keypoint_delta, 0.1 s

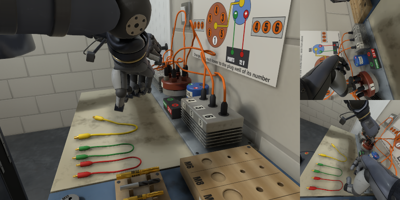R -69 176 409, -18 98 2, 13 0 99, 12, tips 18 28 107, 17 66 108, 7 43 74, -10 40 66, -22 39 60. L 5 139 671, 48 67 57, -76 0 65, 11, tips 17 -29 107, 18 -65 108, 6 -43 74, -10 -40 66, -21 -39 60. Base. Camera 321, -2 37 93, 100 6 0

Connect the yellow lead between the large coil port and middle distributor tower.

R500501499501500505500500496t500500500i500500500m500500500r500500500l500500500 L475489516501528466499528452t500500500i500500499m500500500r500500500l500500500 B500500500
